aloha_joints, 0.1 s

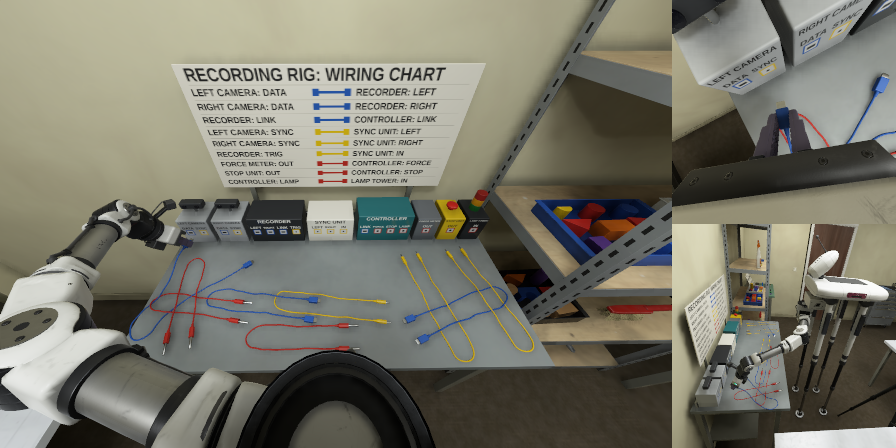R joints -81 94 108 60 -120 -59 44, 725 499 98, 39 -11 -91, -24 -97 1, 16. Torso joints 680. Base. Head 0 46. Camera 251 0 673, 70 0 -72, 0 -100 0
[-1.416, 1.644, 1.883, 1.041, -2.098, -1.031, 0.771, 0.14, 0.680, 0.000, 0.000, 0.000, 0.000, 0.798]

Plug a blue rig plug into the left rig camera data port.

[-1.384, 1.625, 1.917, 0.966, -2.069, -0.973, 0.635, 0.00, 0.681, 0.000, 0.000, 0.000, 0.002, 0.798]
